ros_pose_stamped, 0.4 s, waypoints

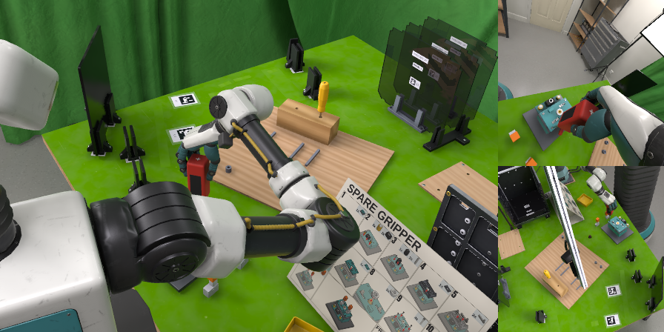R 429 -367 282, -3 3 -100, 64 77 0, 36, tips 16 26 125, 21 77 126, 4 78 127, -13 66 122, -28 68 109. Base. Camera -435 -99 1088, 69 -31 -66, -38 -92 3
pose: {position: {x: 0.4288, y: -0.3672, z: 0.2821}, orientation: {x: -0.339, y: -0.941, z: -0.007, w: 0.019}}
gripper: {position: 0.0361}
thumb: {thumb_x: 0.0157, thumb_y: 0.0261, thumb_z: 0.1254}
index: {index_x: 0.0208, index_y: 0.0767, index_z: 0.1259}
middle: {middle_x: 0.0036, middle_y: 0.0777, middle_z: 0.1268}
ring: {ring_x: -0.0129, ring_y: 0.0660, ring_z: 0.1217}
little: {little_x: -0.0276, little_y: 0.0685, little_z: 0.1093}
base: {forward: 0.0000, left: 0.0000, turn_left: 0.000}

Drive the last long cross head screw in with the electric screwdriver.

pose: {position: {x: 0.4242, y: -0.3646, z: 0.2817}, orientation: {x: -0.339, y: -0.941, z: -0.005, w: 0.004}}
gripper: {position: 0.0211}
thumb: {thumb_x: 0.0183, thumb_y: 0.0600, thumb_z: 0.1125}
index: {index_x: 0.0202, index_y: 0.0580, index_z: 0.1221}
middle: {middle_x: 0.0040, middle_y: 0.0629, middle_z: 0.1229}
ring: {ring_x: -0.0129, ring_y: 0.0664, ring_z: 0.1218}
little: {little_x: -0.0275, little_y: 0.0686, little_z: 0.1093}
base: {forward: -0.0003, left: -0.0001, turn_left: -0.001}
